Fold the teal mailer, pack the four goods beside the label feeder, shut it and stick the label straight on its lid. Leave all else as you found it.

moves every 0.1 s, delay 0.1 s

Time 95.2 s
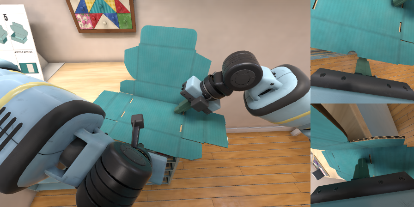C545 R519582322447583516580556477000e612566282 L496593288515587548596500472000e421519290 E497546

L501494502501500500500
L502482503502499500500
L502477503
L501482502
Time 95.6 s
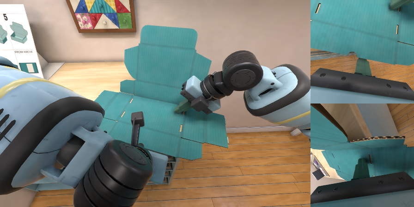C545 R519582322447583516580556477000e612566282 L497589288514586549596500472000e422517289 E497546

L500486503
L500487504
L501487505
L502487506
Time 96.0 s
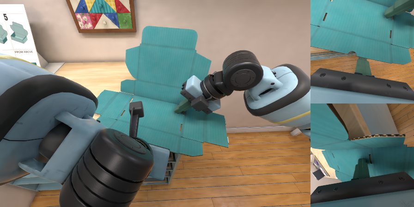C545 R519581322447583517579556477000e613566282 L497582288514586549596500472000e420513287 E497546

L503486508
R500511500 L503485510
R500510500 L504486512
L505488514
